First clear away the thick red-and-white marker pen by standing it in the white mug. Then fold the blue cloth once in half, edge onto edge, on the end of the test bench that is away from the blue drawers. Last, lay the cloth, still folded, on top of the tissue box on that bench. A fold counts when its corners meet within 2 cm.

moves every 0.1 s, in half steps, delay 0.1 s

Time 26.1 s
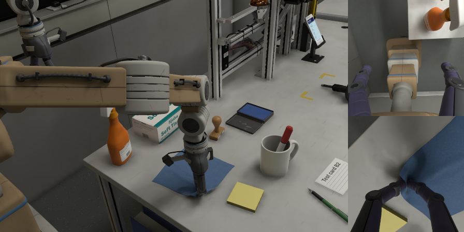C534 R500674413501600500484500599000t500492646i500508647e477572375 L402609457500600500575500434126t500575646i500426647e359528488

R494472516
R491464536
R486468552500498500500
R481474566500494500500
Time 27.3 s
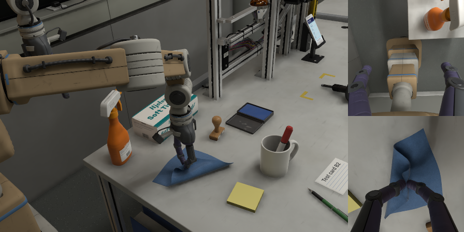C534 R491667434500600500447500585000t500492646i500508647e474568390 L402609457500600500575500434126t500575646i500426647e359528488

R478498502500462500500
R477498500500460500500e498488509
R477496500500460500500e499486511
R496496499500500500500e499504504
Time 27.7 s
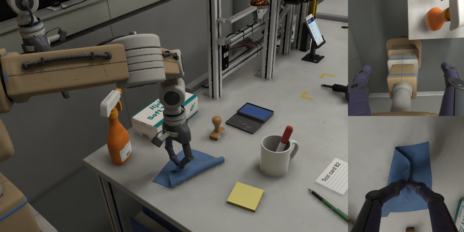C534 R487667434500600500425500567000t500492646i500508647e474567391 L402609457500600500575500434126t500575646i500426647e359528488

R504498499e498512501
Re497504505
hold
hold
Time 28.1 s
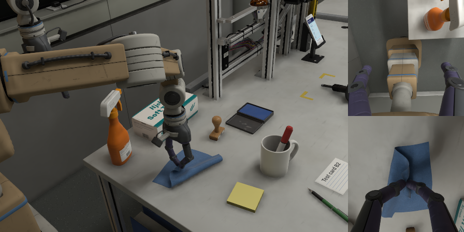C534 R487667434500600500428500569000t500492646i500508647e474567391 L402609457500600500575500434126t500575646i500426647e359528488

hold
hold
hold
hold
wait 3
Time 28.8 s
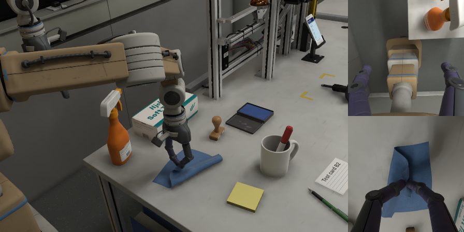C534 R487667434500600500428500569000t500492646i500508647e474566391 L402609457500600500575500434126t500575646i500426647e359528488

hold
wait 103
L486498510e490494509
L472498520e479484521
L460496534e467474532
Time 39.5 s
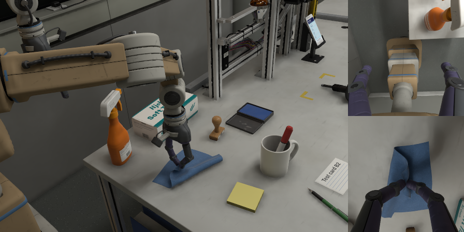C534 R487667434500600500428500569000t500492646i500508646e474567391 L401610458500600500575500434126t500575646i500426647e359527488

L453496540e463476539
L449498541
L451498541
L461498532
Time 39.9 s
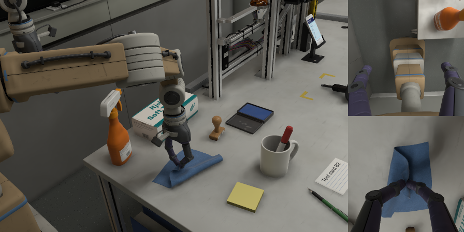C534 R487667434500600500428500569000t500492646i500508646e474567391 L391610466500600500575500434126t500575646i500426647e351523497

L471498523
L482498511
hold
hold
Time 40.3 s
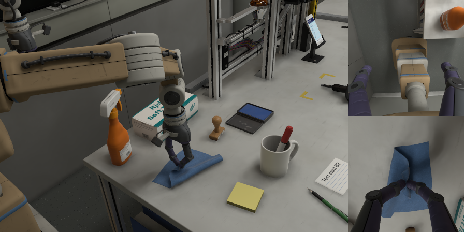C534 R487667434500600500428500569000t500492646i500508646e474567391 L387609470500600500575500434126t500575646i500426647e346523502

hold
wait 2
L494496500
L494494500
hold
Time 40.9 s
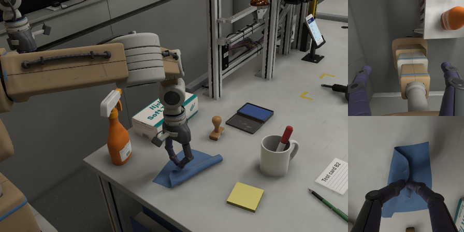C534 R487667434500600500428500569000t500492646i500508646e474567391 L387609470500600500575500434126t500575646i500426647e346523502

hold
hold
hold
hold
L496498499
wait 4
R496496499500496500500
R492496500500490500500
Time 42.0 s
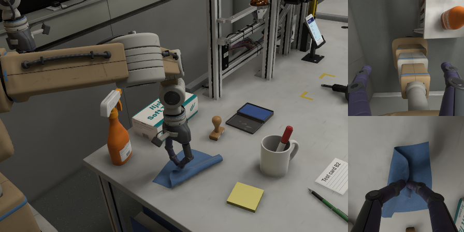C534 R487667434500600500428500569000t500492646i500508646e474567391 L387609470500600500575500434126t500575646i500426647e346522502

R489496499499482498500
R485496500499474498500
R485496498500468500500
R482496497500466500500
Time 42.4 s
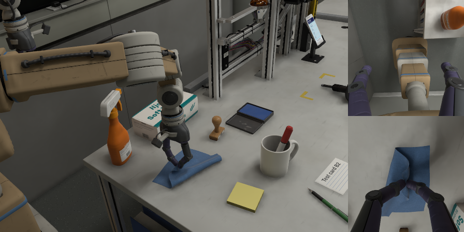C534 R485667434501600500420501560000t500492646i500508646e474566391 L387609470500600500575500434126t500575646i500426647e346522502

R482496495502464499500
R481496493500462500500
R483496492500462500500
R483496492500462500500
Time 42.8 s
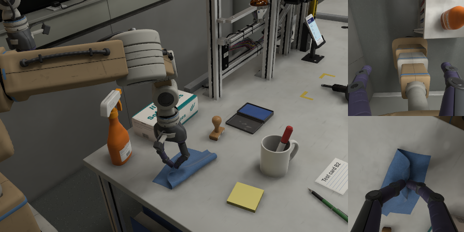C534 R482667433500600500407500538000t500492646i500508646e474565389 L387609470500600500575500434126t500575646i500426647e346522502

R483498492500462500500
R483498492500462500500
R483496492500464500500
R483498492500466500500
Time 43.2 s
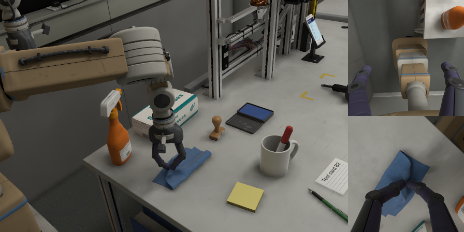C534 R480667432500600500401500511000t500492646i500508646e475564388 L387609470500600500575500434126t500575646i500426647e346522502

R484508494500470500500
R486516494500476500500
R486518496500482500500
R489516497500488500500e498520501
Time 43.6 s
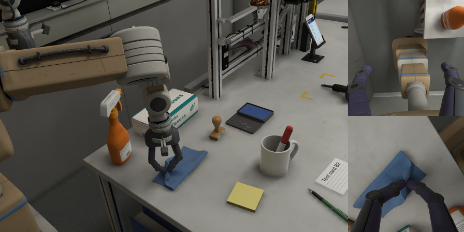C534 R477669430500600500401500490000t500492646i500508646e475564388 L387609470500600500575500434126t500575646i500426647e346522502

R493508498
hold
hold
hold
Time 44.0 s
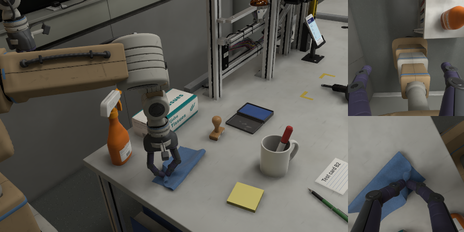C534 R476672430500600500401500484000t500492646i500508646e475566388 L387609470500600500575500434126t500575646i500426647e346522502

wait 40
R501492502500504500500
R502486501500510500500
R507478502500518500500
R509472504499526498500
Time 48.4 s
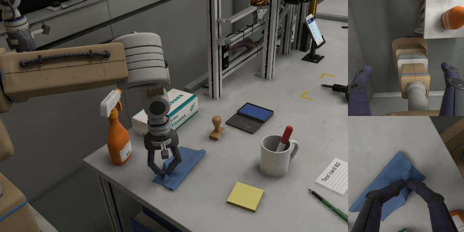C534 R477670430500600500401500489000t500492646i500508646e475566388 L387609470500600500575500434126t500575646i500426647e346522502

R514466506499532498500
R517462508500536500500
R519464507500540500500
R518470505498540501500
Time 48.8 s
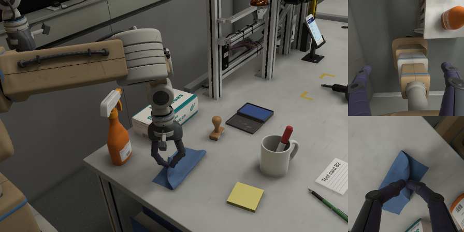C534 R480664432500600500401500513000t500492646i500508646e475563387 L387609470500600500575500434126t500575646i500426647e346522502

R519478507500540500500
R519486509500540500500
R519492509500538500500
R519494509500538500500
